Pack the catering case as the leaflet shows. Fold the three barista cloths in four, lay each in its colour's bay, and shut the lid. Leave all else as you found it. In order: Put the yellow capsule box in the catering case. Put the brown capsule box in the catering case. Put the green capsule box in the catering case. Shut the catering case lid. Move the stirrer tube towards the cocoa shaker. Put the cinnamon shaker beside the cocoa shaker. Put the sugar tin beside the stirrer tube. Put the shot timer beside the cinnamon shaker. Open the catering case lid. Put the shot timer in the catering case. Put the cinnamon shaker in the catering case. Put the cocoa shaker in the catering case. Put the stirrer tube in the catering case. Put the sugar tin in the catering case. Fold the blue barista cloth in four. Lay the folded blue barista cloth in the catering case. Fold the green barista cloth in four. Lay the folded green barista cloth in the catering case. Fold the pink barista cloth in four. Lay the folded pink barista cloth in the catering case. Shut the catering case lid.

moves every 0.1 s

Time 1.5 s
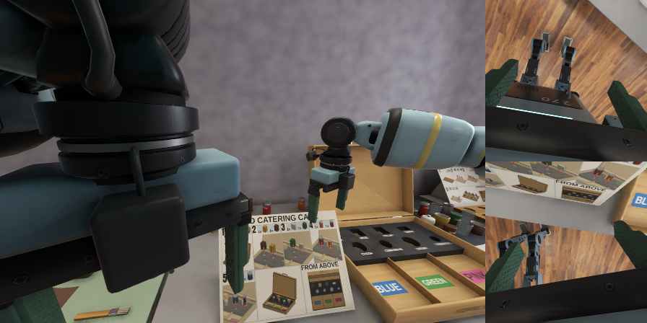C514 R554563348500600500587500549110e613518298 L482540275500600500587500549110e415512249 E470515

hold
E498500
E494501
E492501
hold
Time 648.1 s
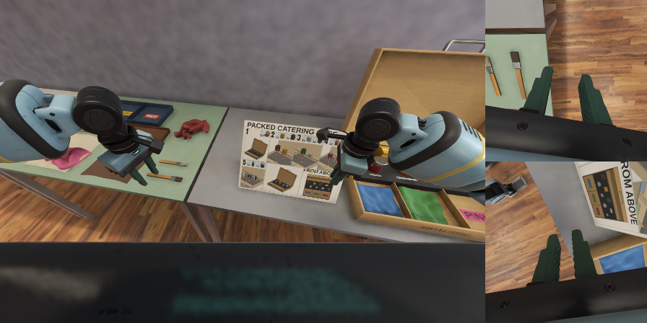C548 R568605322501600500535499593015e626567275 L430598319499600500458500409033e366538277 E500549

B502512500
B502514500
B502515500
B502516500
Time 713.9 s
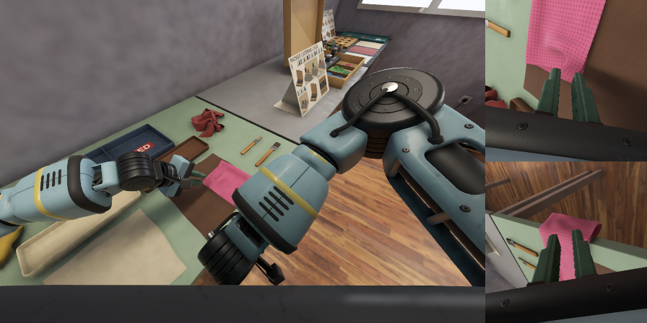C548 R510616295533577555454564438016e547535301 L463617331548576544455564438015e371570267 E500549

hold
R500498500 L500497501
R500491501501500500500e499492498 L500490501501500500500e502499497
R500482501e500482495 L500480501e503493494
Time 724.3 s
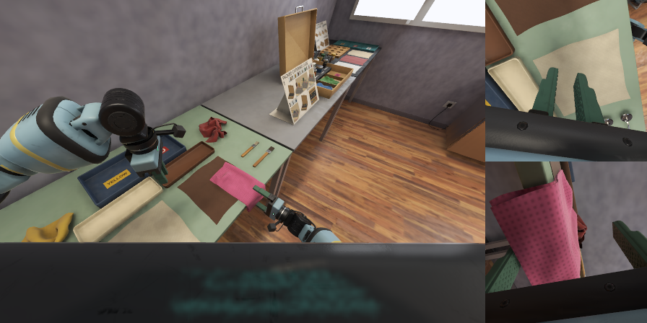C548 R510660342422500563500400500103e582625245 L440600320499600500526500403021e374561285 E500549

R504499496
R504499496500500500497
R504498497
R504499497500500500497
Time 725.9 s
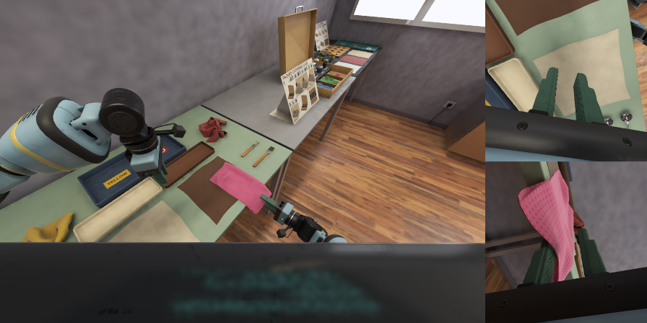C548 R517658336422500563500400500029e590624239 L440600320499600500526500403021e374561285 E500549

hold
hold
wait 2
R500501499500500500495
R501502499500500500489
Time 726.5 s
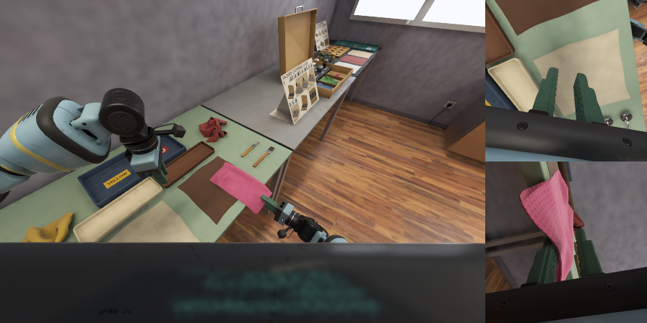C548 R518658336422500563500400500024e590624239 L440600320499600500526500403021e374561285 E500549

hold
R500501500500500500495
R500501500
R500501500
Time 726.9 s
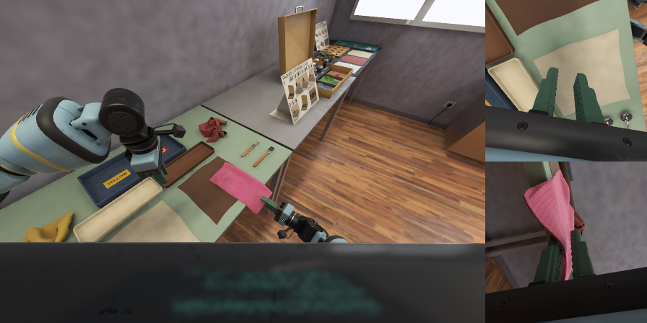C548 R518659335422500563500400500013e590624238 L440600320499600500526500403021e374561285 E500549

R500501500
hold
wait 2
R500500500500500500487
hold
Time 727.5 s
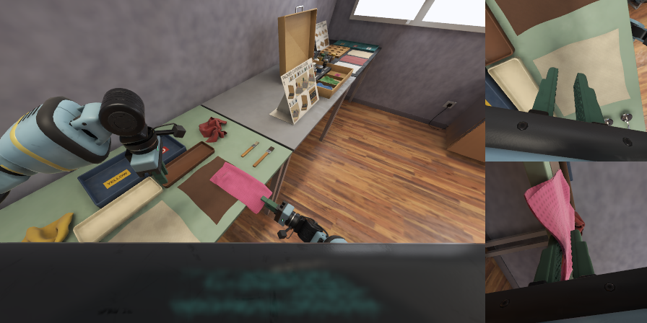C548 R518659335422500563500400500009e590624239 L440600320499600500526500403021e374561285 E500549

hold
hold
hold
hold
R497491502496500495500
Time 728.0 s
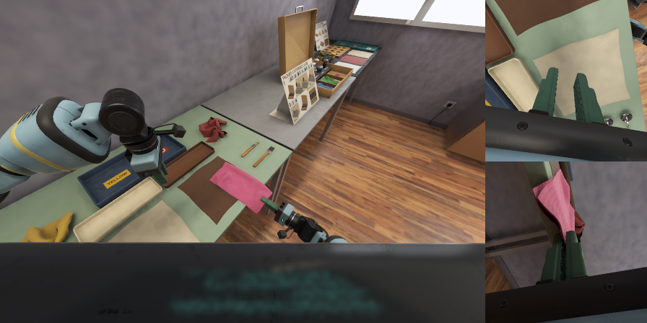C548 R518659335422500563500400500002e590624239 L440600320499600500526500403021e374561285 E500549

R494482504492500490500
R493478505491500489500
R492480505491499489500
R492482506491499489500
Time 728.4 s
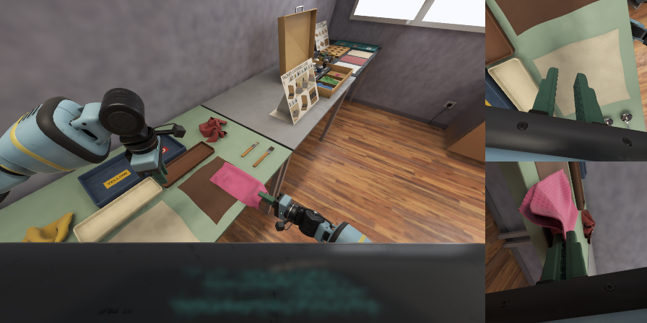C548 R515652337423517562487401511002e604614249 L440599320499600500526500403021e374561285 E500549

R493484507491500490500
R493486507491500490500e516455553
R492486508491500489500e508454552
R492486508491500488500e501454549
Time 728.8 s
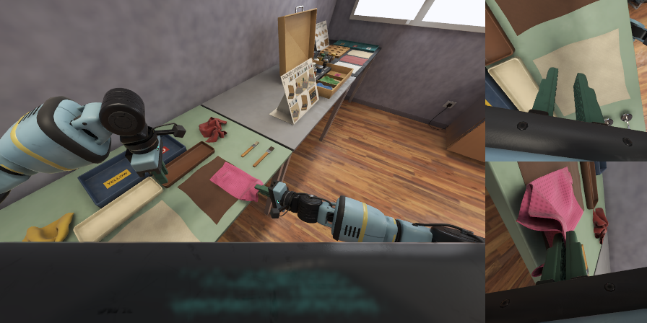C548 R511644341429539558470408525002e612596272 L440600321499600500526501403021e374561285 E500549

R491486507491499488500
R490484507491499489500
R489484507490500489500
R490481507490500488500
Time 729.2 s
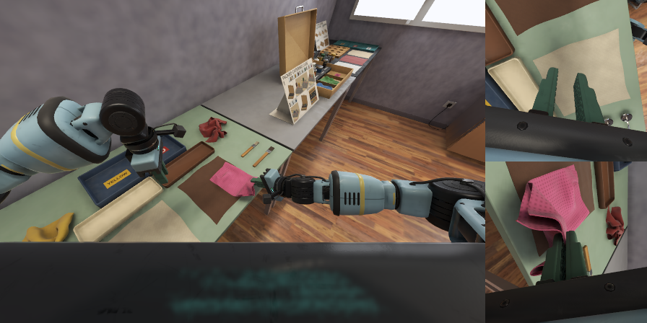C548 R507637344437558551456418537002e608576290 L440600321499600500526500403021e374561285 E500549

R491478507491499488500
R491475507491499488500
R492474507490500489500
R492472507490500489500
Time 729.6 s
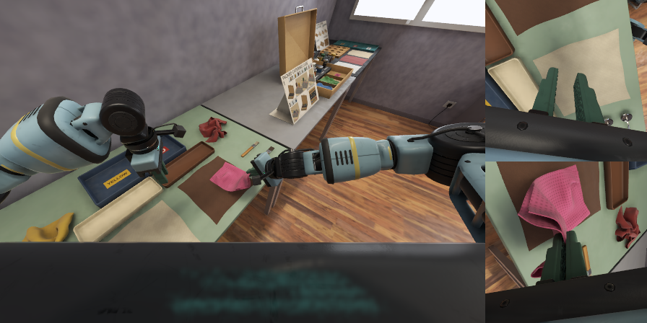C548 R503627347448574542442433547002e598552303 L440600321499600500526500403021e374561285 E500549

R492471507491500488500
R492472507491500488500
R492472506490501489500
R492473506490501489500
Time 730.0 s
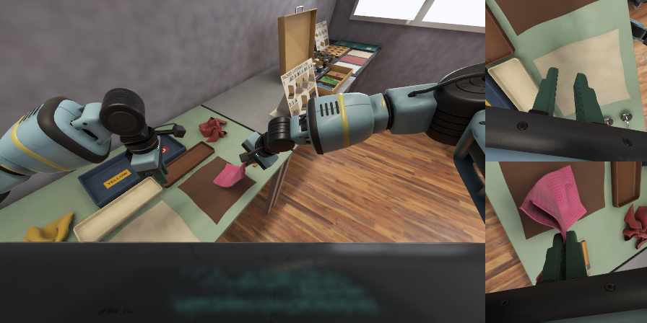C548 R500614351462587531432451555002e585532307 L440600321499600500526500403021e374561285 E500549

R492473505491500489500
R495474504491498489500
R499475503492497490500
R505477501493495490500
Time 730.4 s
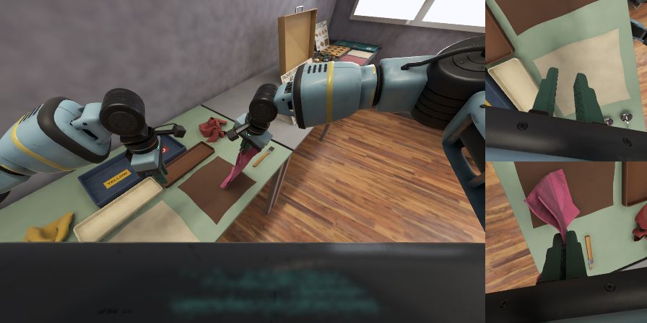C548 R498603353477595518425470558002e576527308 L440600321499600500526500403021e374561285 E500549

R511478499495492491500
R514479498495490492500
R516479497495489492500
R516478498495489491500
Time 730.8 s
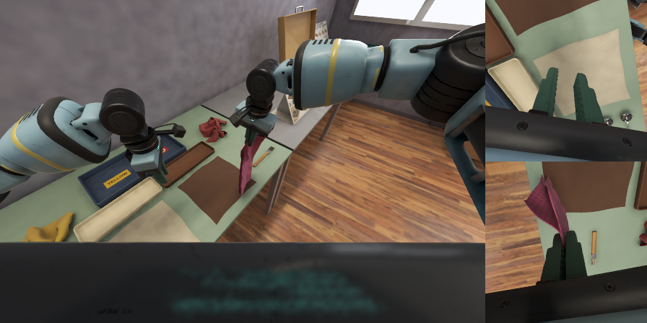C548 R504593352487599508414485549002e575523307 L440600321499600500526500403021e374561285 E500549

R516478498495489491500e495488497
R517480497496489492500e498488496
R520481496497489493500e504490496
R524484492498489496500e514491494
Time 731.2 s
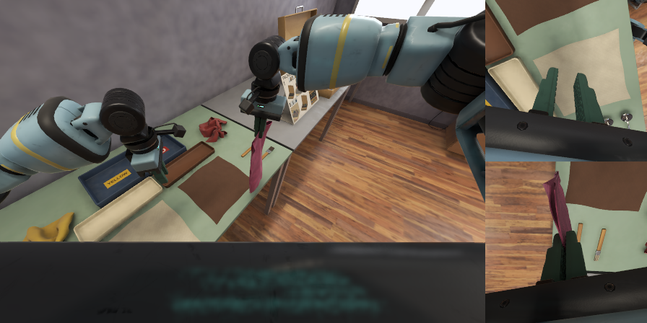C548 R512584351499600501406498534002e575518306 L440600321499600500526500403021e374561285 E500549

R527487488499488498500e524492492
R528488486500487499500e529492489
R528492484499486500500e529496489
R527490485499486500500
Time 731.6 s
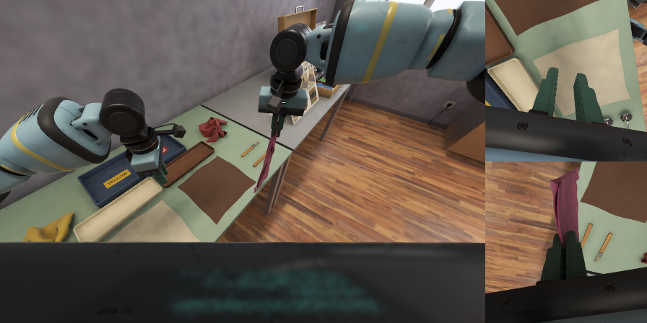C548 R522579345500600500402500517002e587515301 L440600321499600500526500403021e374561285 E500549

R527490486500487500500
R528491486500487500500
R528490486500487500500
R520493490499491500500
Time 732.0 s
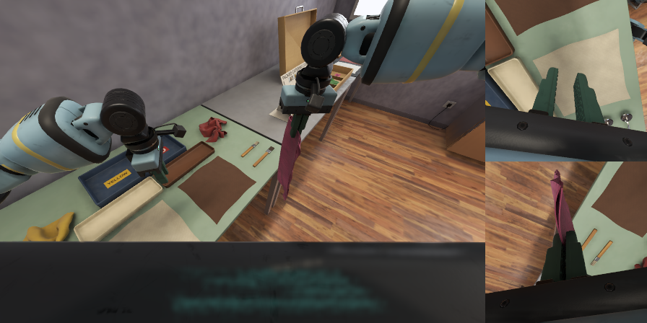C548 R534575339500600501400500497002e600515295 L440600321499600500526500403021e374561285 E500549

R508497495499496499500
hold
R499500501
hold
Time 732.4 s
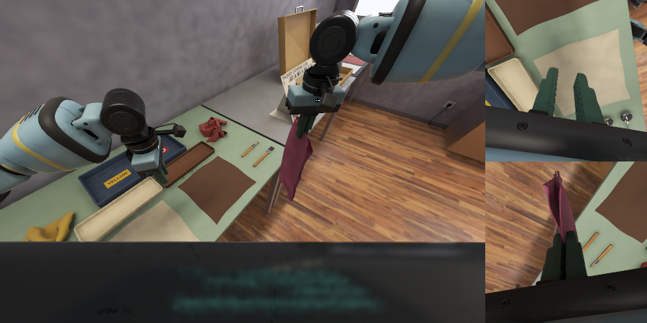C548 R538574337501600500400501491002e602515294 L440600321499600500526500403021e374561285 E500549

hold
hold
hold
hold
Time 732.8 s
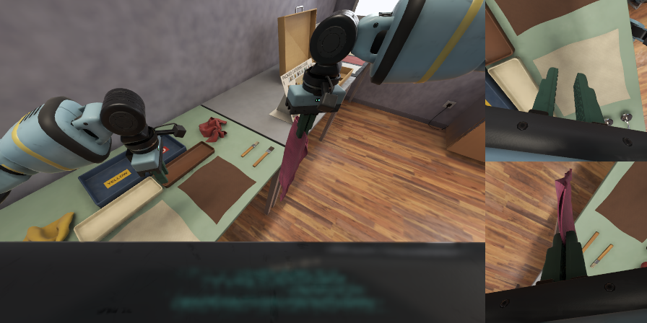C548 R538574337501600500400501491002e601515294 L440600321499600500526500403021e374561285 E500549

hold
hold
hold
hold
